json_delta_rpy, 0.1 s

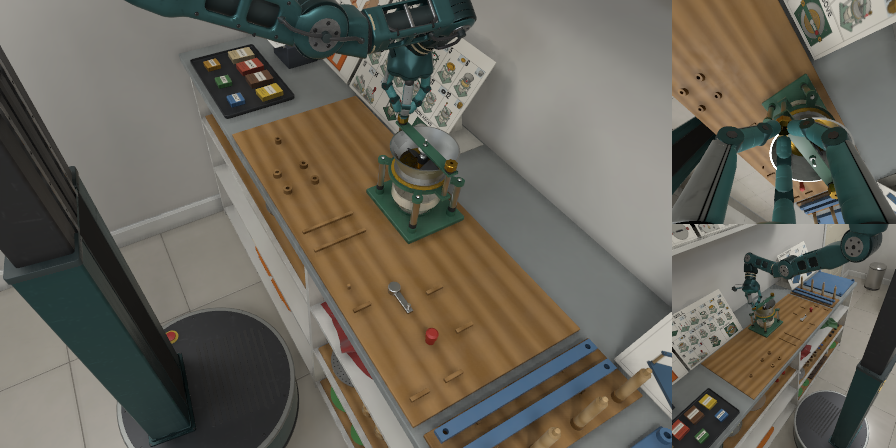R 603 77 238, 0 0 -100, 54 -84 0, 11, tips 0 -14 152, 12 7 153, -12 7 153. Base. Camera 147 -682 864, 24 61 -76, 93 -36 0

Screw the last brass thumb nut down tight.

{"arm": {"position": {"x": -0.1, "y": 0.1, "z": -2.0}}}
